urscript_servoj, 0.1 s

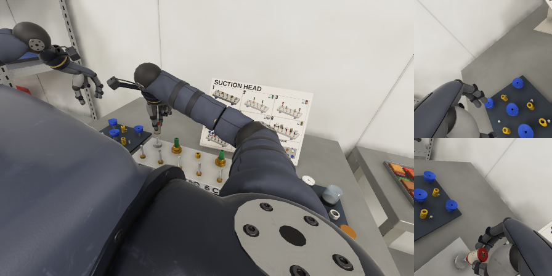R joints 73 1 -72 91 40 -90 61, 528 131 145, -1 -1 -100, 95 32 -1, 16, tips 15 29 124, 24 61 125, 6 61 126, -10 43 56, -22 42 51. L joints 54 78 -39 115 70 -75 33, 506 381 204, 0 0 -100, -100 2 0, 52, tips 15 -13 124, 24 -80 125, 6 -80 125, -10 -40 66, -21 -39 60. Torso joints 704. Base. Camera 20 -189 489, 81 21 -55, 30 -95 8
servoj([1.2780, 0.0188, -1.2626, 1.5852, 0.6936, -1.5741, 1.0571]) # right
rq_move(211) # right
set_thumb([0.015, 0.029, 0.124]) # right
set_index([0.024, 0.061, 0.125]) # right
set_middle([0.006, 0.061, 0.126]) # right
set_ring([-0.010, 0.043, 0.056]) # right
set_little([-0.022, 0.042, 0.051]) # right
servoj([0.9390, 1.3611, -0.6875, 2.0098, 1.2221, -1.3131, 0.5673]) # left
rq_move(118) # left
set_thumb([0.015, -0.013, 0.124]) # left
set_index([0.024, -0.080, 0.125]) # left
set_middle([0.006, -0.080, 0.125]) # left
set_ring([-0.010, -0.040, 0.066]) # left
set_little([-0.021, -0.039, 0.060]) # left
set_torso([0.704])
set_base([0.000, 0.000, 0.0000])

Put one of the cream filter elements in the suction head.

servoj([1.2559, 0.0180, -1.2770, 1.5775, 0.6696, -1.5457, 1.0632]) # right
rq_move(250) # right
set_thumb([0.015, 0.039, 0.122]) # right
set_index([0.023, 0.056, 0.124]) # right
set_middle([0.006, 0.055, 0.123]) # right
set_ring([-0.011, 0.043, 0.056]) # right
servoj([0.9395, 1.3613, -0.6869, 2.0101, 1.2233, -1.3130, 0.5673]) # left
set_index([0.024, -0.080, 0.126]) # left
set_ring([-0.010, -0.040, 0.067]) # left
set_little([-0.022, -0.039, 0.060]) # left
set_base([0.000, 0.000, 0.0002])
